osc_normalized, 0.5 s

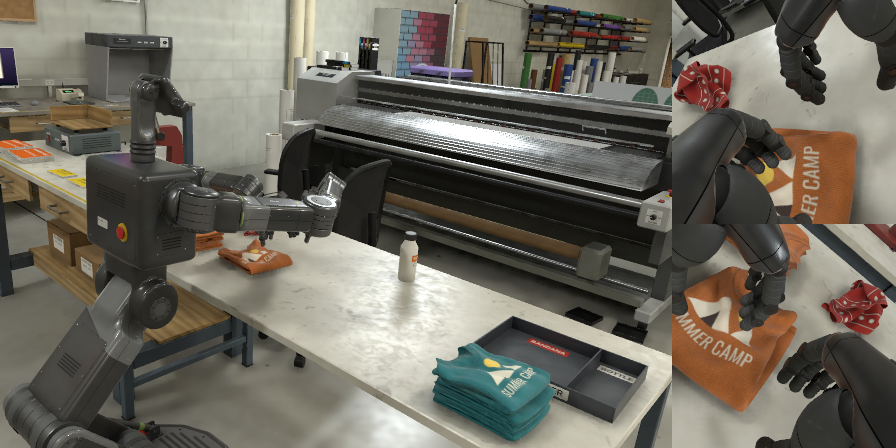R 550 -56 108, -8 0 -100, -2 100 1, 52, tips 15 13 124, 21 80 125, 4 80 125, -13 81 122, -28 82 109. L 449 -2 107, 4 -6 -100, -85 -52 0, 52, tips 15 -13 124, 21 -80 126, 4 -80 125, -12 -81 121, -28 -83 109. Base. Camera -809 -1375 778, 72 62 -31, 66 -75 6

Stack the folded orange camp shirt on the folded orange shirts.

[-0.002, -0.001, 0.000, 0.000, 0.000, 0.000, -0.08, 0.000, 0.000, 0.000, 0.000, 0.000, 0.000, 0.000, 0.000, 0.000, 0.000, 0.000, 0.000, 0.000, 0.000, 0.000, 0.000, 0.000, 0.000, 0.000, 0.000, 0.000, -0.08, 0.000, 0.000, 0.000, 0.000, 0.000, 0.000, 0.000, 0.000, 0.000, 0.000, 0.000, 0.000, 0.000, 0.000, 0.000, -0.006, -0.044, 0.163]
